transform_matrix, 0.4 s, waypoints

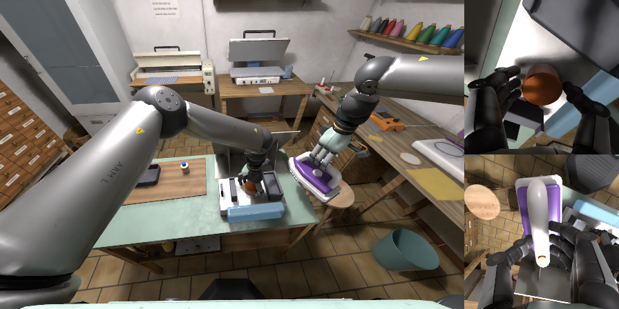R 516 -341 278, 0 0 -100, -51 86 0, 22, tips 0 -21 145, 23 18 146, 0 18 146, -23 18 146. L 525 -92 96, 0 0 -100, -84 -55 0, 69, tips 0 44 145, 23 -42 147, 0 -43 147, -23 -43 147. Base. Camera 138 -5 706, 70 0 -71, -1 -100 0
right matrix: -0.860 -0.509 -0.002 0.516 -0.509 0.860 0.002 -0.341 0.001 0.003 -1.000 0.278; gripper: 0.022; thumb: 0.000 -0.021 0.145; index: 0.023 0.018 0.146; middle: 0.000 0.018 0.146; ring: -0.023 0.018 0.146
left matrix: 0.550 -0.835 -0.003 0.525 -0.835 -0.550 0.005 -0.092 -0.005 0.000 -1.000 0.096; gripper: 0.069; thumb: 0.000 0.044 0.145; index: 0.023 -0.042 0.147; middle: 0.000 -0.043 0.147; ring: -0.023 -0.043 0.147
base: 0.000 0.000 0.000

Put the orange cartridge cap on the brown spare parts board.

right matrix: -0.861 -0.509 -0.001 0.515 -0.509 0.861 0.001 -0.340 0.000 0.002 -1.000 0.281; gripper: 0.007; thumb: 0.000 0.009 0.130; index: 0.023 0.002 0.140; middle: 0.000 0.002 0.140; ring: -0.023 0.002 0.140
left matrix: 0.551 -0.835 -0.002 0.524 -0.835 -0.551 0.004 -0.091 -0.004 0.000 -1.000 0.097; gripper: 0.043; thumb: 0.000 0.036 0.145; index: 0.023 -0.034 0.147; middle: 0.000 -0.035 0.147; ring: -0.023 -0.034 0.147
